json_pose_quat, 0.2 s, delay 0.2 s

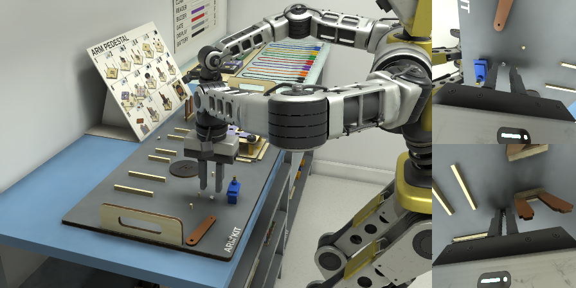R 552 -78 27, 0 0 -100, 3 -100 0, 10. L 409 289 53, 0 0 -100, 100 3 0, 25. Base. Camera 97 1110 588, 31 -84 -44, -94 -35 1
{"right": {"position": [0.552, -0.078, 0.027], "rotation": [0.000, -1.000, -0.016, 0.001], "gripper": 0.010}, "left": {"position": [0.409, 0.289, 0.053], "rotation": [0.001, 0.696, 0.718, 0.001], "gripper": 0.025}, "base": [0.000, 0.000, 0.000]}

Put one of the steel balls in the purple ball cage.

{"right": {"position": [0.549, -0.075, 0.042], "gripper": 0.000}}
